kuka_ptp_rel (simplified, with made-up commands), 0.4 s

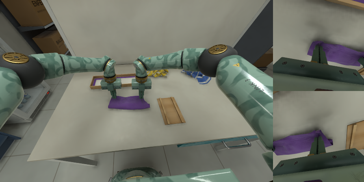R joints 103 10 -119 68 -91 87 -150, 529 -74 839, -21 0 -98, -8 -100 2, 2. L joints 104 11 -122 64 -87 86 -163, 547 100 838, -21 0 -98, -3 -100 1, 2. Torso joints 276. Base. Head -6 49. Camera 170 -8 1308, 66 -6 -75, -10 -100 0

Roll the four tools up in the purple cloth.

R: PTP_REL {A1 -0.54, A2 0.38, A3 -0.30, A4 -1.14, A5 -0.20, A6 -0.42, A7 -1.17}
R: GRIP(29.0)
L: PTP_REL {A1 -0.20, A2 0.48, A3 -0.08, A4 -0.63, A5 -0.10, A6 -0.30, A7 -0.04}
L: GRIP(29.9)
